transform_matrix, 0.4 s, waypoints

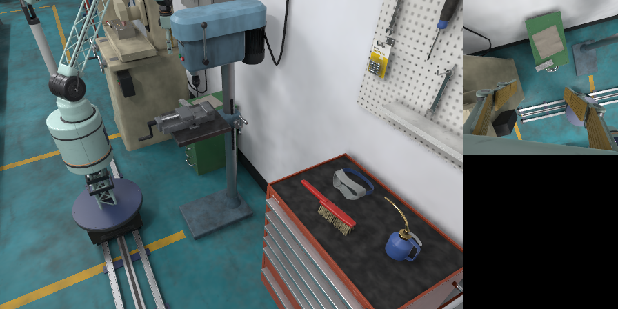R 761 447 473, -1 0 -100, -37 -93 0, 130. Base. Camera 132 -1843 1405, 33 69 -65, 89 -45 -2
matrix: 0.930 -0.369 -0.011 0.761 -0.369 -0.930 0.001 0.447 -0.011 0.003 -1.000 0.473; gripper: 0.130
base: 0.000 0.000 0.000

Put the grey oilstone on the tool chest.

matrix: 0.756 -0.655 -0.002 0.783 -0.655 -0.756 0.004 0.426 -0.004 -0.002 -1.000 0.368; gripper: 0.111
